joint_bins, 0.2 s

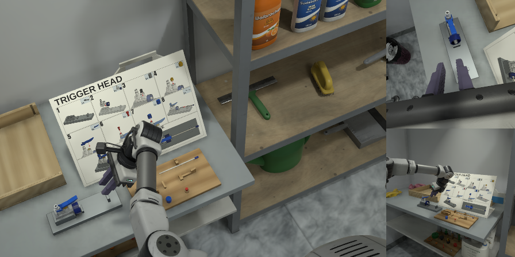R joints -73 112 105 82 104 91 -109, 698 462 133, -13 62 -77, 98 21 0, 22. Torso joints 554. Base. Camera -91 262 1422, 59 -4 -80, -12 -99 -4

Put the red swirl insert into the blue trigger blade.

132 128 123 152 134 140 108 50 128 128 128 128
